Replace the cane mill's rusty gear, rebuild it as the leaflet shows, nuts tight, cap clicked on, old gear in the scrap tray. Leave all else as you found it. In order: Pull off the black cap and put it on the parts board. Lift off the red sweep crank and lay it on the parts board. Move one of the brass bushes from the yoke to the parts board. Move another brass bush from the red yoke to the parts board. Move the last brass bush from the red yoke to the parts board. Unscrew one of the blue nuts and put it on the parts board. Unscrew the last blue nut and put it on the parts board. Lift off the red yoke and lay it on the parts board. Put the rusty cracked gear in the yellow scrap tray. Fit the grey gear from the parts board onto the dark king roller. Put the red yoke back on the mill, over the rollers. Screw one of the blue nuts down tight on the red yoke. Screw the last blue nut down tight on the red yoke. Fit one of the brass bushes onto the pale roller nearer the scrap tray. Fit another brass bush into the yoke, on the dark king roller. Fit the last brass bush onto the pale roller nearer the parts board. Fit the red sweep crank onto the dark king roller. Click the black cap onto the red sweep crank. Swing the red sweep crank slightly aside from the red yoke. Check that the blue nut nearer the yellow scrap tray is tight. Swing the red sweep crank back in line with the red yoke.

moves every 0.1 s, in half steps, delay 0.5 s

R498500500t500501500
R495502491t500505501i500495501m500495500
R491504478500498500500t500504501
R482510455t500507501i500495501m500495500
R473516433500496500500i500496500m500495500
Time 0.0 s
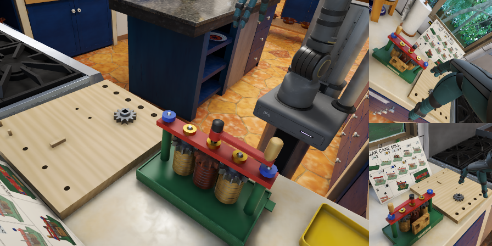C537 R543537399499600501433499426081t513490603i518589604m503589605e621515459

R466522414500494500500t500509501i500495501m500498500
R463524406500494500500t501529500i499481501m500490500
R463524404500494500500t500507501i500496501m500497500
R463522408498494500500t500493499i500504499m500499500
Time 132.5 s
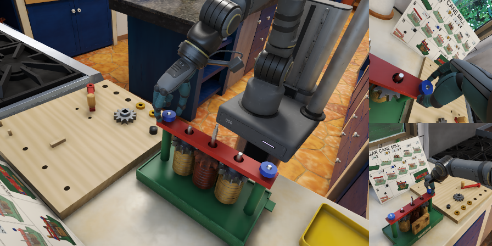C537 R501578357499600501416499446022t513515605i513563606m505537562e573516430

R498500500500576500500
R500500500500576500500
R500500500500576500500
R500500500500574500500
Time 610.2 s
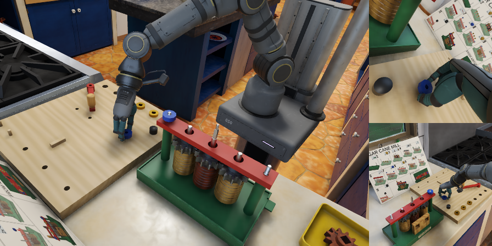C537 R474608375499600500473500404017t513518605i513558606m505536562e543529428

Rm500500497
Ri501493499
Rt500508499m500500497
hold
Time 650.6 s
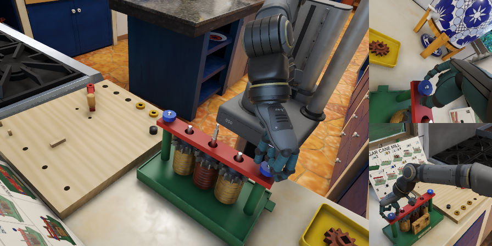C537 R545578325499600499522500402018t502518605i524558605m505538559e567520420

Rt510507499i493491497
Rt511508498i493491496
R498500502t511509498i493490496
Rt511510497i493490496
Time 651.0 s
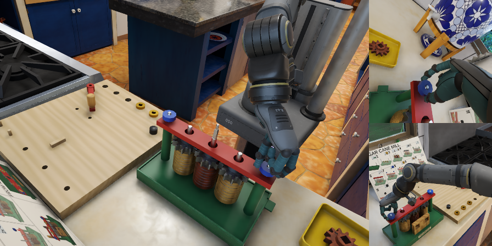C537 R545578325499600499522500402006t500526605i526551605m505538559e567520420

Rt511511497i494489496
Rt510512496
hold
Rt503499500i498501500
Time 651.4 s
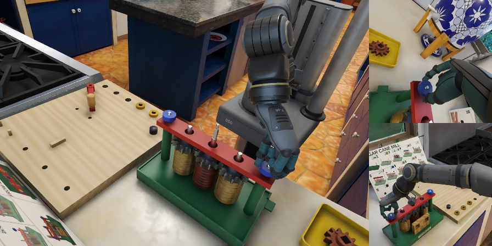C537 R545578325499600499522500403010t503523605i522553606m505538559e567520420

Rt501496500i498504500
Rt500496500i499504500
Rt495497500i504503500
Rt489501500i510499500
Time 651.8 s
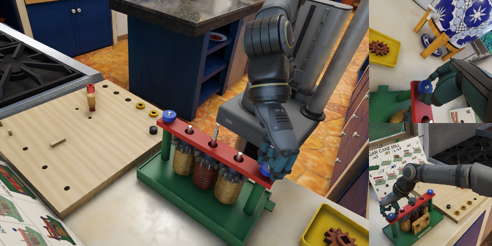C537 R545578325499600499522500403014t511520605i514556605m505538559e567520420

Rt485505500i514496500
Rt487507500i513494500
Rt495508500i505492499
Rt504511499i498489498
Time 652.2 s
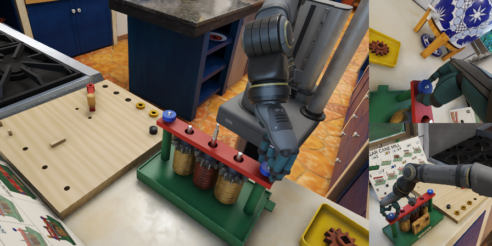C537 R545578325499600499522500402019t514517605i512559605m505538559e567520420

Rt509513499i493487497
Rt510509499i493489497
hold
Rt510507499i493490496
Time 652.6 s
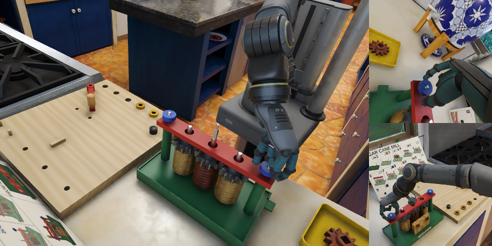C537 R545578325499600499522500402016t499519605i526557606m505538559e567520420

Rt511508498
Rt511508498i493490496
Rt512509497i494489496
Rt512510497i494489496
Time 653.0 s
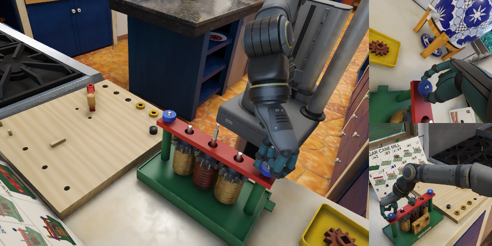C537 R545578325499600499522500402007t500526605i526552606m505538559e567520420

Ri495488496
Rt509512497
Rt504499500i497500500
Rt503497500i499503500
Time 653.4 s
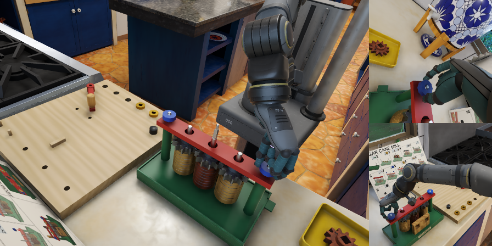C537 R545578325499600499522500402011t504523605i522554606m505538559e567520420

Rt502495500i499504500
Rt499497500i502503500
Rt492499500i508501500
R498500500t486503500i513497500
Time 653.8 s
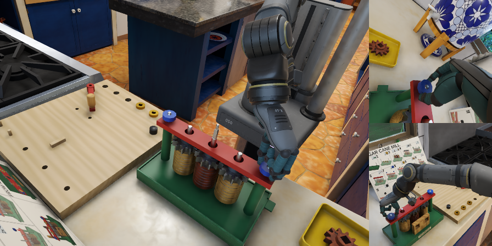C537 R545578325499600499522500402014t512520605i513556605m505538559e567520420

Rt485506499i514494499
Rt491508499i508493499
Rt500510500i500490499
Rt507512500i494488498
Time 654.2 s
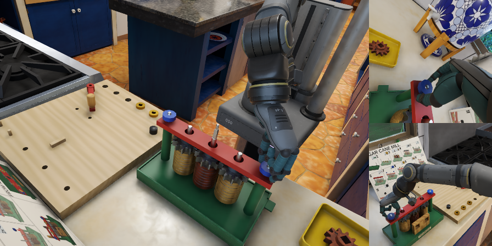C537 R545578325499600499522500402020t514516605i513560606m505538559e567520420

Rt509512499i493487497
Rt510508500i494490497
Rt510507499i494490496
Rt510507499i493490496
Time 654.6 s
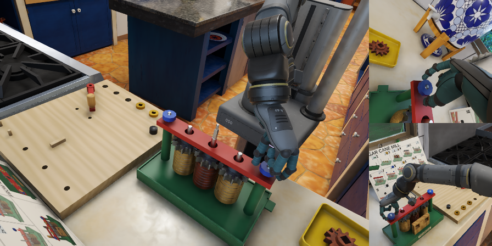C537 R545578325499600499522500402013t498521604i528555605m505538559e567520420

Rt511508498i493490496
Rt511509497i493490496
Rt511510497i493489496
Rt510511497
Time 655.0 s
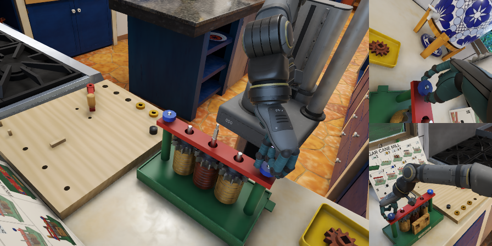C537 R545578325499600499522500402006t501526605i526552606m505538559e567520420

Rt509512497i496488496
hold
Rt502499500i498502500
Rt501496499i499505500
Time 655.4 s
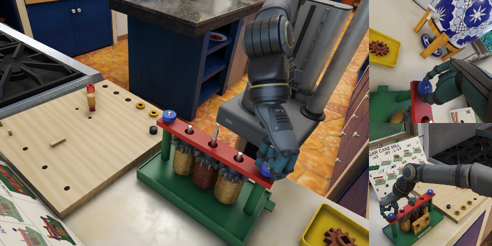C537 R545578325499600499522500403012t505522605i520555606m505538559e567520420

Rt499496500i500504500
Rt494498500i505502500
Rt488501500i511499500
Rt485505500i515495500
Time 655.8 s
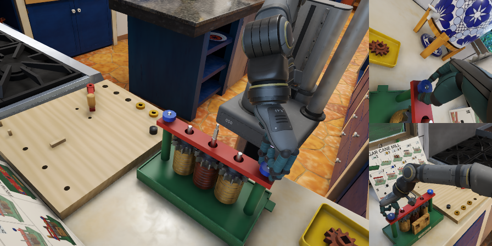C537 R545578325499600499522500402014t513520605i512556605m505538559e567520420

Rt488507499i511493499
Rt497509500i504492499
Rt505512499i496489498
Rt509513499i493487497
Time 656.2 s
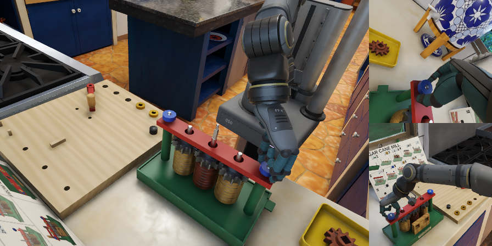C537 R545578325499600499522500402020t512516605i513560605m505538559e567520420

Rt510508499i494490497
Ri494490497
Rt510507499i494490496
Rt511508498i493490496
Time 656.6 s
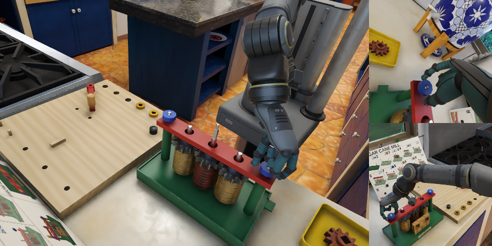C537 R545578325499600499522500402011t498522604i528553605m505538559e567520420

Rt511509498i493490496
Rt512510497i493490496
Rt512511497i494489496
Ri495488496
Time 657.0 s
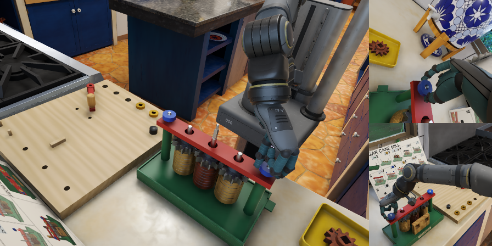C537 R545578325499600499522500402007t501525605i525552605m505538559e567520420

Rt509513496
Rt504499500i498501500
Rt502496500i499504500
Rt501496500i499505500
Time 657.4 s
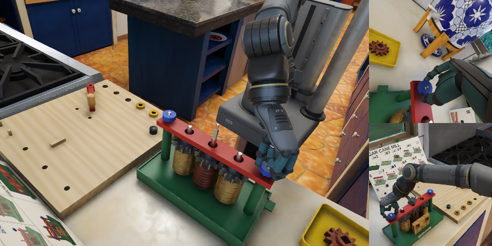C537 R545578325499600499522500403012t506521605i519555606m505538559e567520420

Rt497497500i503503500
Rt490500500i509500500
Rt485504500i514496500
Rt486507500i513494500
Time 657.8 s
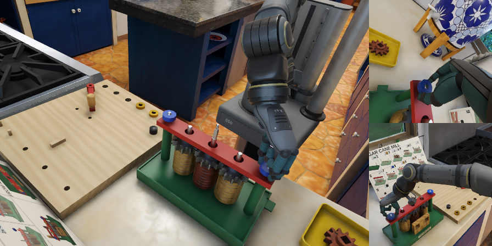C537 R545578325499600499522500402015t513519605i512556605m505538559e567520420

Rt493508499i506493499
Rt502511499i499490498
Rt509513499i494487497
Rt511509500i494489497
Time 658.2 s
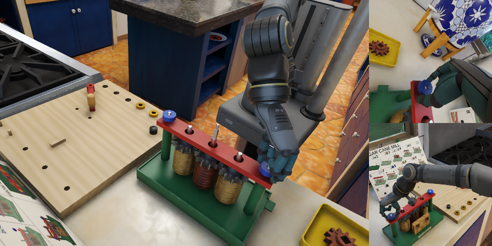C537 R545578325499600499522500402021t510516605i516560606m505538559e567520420

Ri494490497
Rt510507499i493490497
Rt510508498i493490496
Rt511508498i493490496
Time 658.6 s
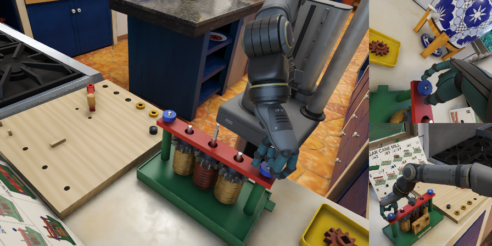C537 R545578325499600499522500402008t498524605i527553605m505538559e567520420

Rt511509497i493489496
Rt511510497i494489496
Rt510512497i495488496
Rt509513496
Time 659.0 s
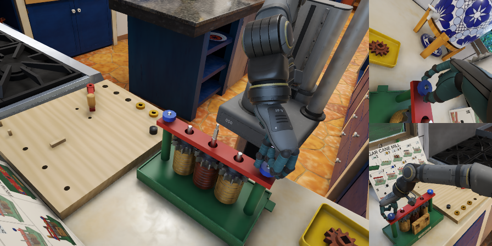C537 R545578325499600499522500402008t502525605i525553606m505538559e567520420

Rt504500500i497500500
Rt502498500i498502500
Rt501496500i498504500
Rt499497499i500503499
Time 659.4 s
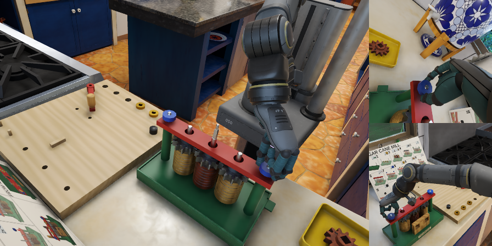C537 R545578325499600499522500403013t508521605i517555606m505538559e567520420

Rt493498499i506502499
Rt487502500i512498500
Rt485506500i515495500
Rt490507500i510493500
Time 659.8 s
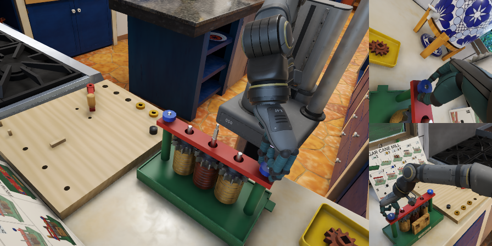C537 R545578325499600499522500402016t513519605i513557606m505538559e567520420

Rt498510500i502491499
Rt506512500i495488498
Rt509513499i493487497
R498500502t510508499i494490497
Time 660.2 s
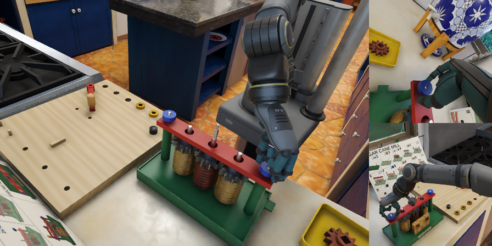C537 R545578325499600499522500402020t507516604i518560605m505538559e567520420

Rt510507499
Rt511507498i494491496
Rt511508498i493490496
Rt511508498i492490496
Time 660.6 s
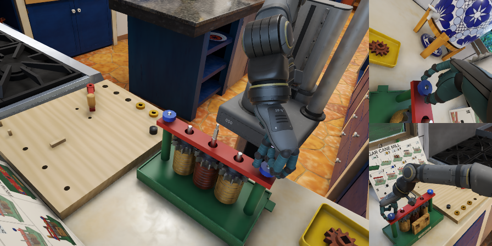C537 R545578325499600499522500402007t499525605i526552605m505538559e567520420

Rt511510497
Rt511511497i494489496
Rt510512496
hold
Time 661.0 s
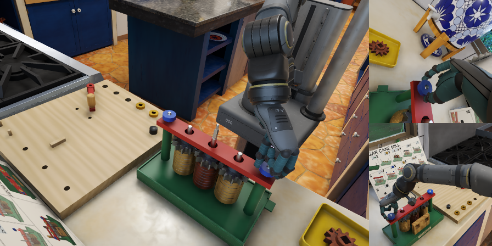C537 R545578325499600499522500402008t502524605i524552606m505538559e567520420

Rt503499500i498501500
Rt502496500i499504500
Rt500496500i499504500
Rt496498500i504503500
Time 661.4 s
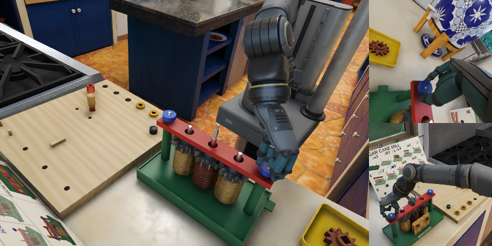C537 R545578325499600499522500403014t509520605i516555606m505538559e567520420

Rt489501500i510500500
Rt485505500i514496500
Rt487506500i513494500
Rt495508500i505492499
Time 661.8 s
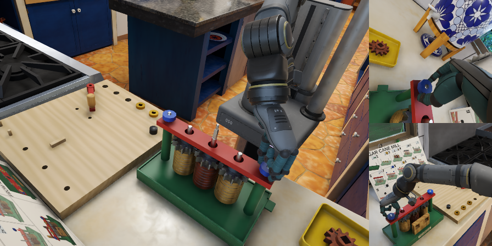C537 R545578325499600499522500402017t513518605i512558605m505538559e567520420

Rt503511500i497489498
Rt509514499i493487497
Rt510509499
Rt510508499i494490497
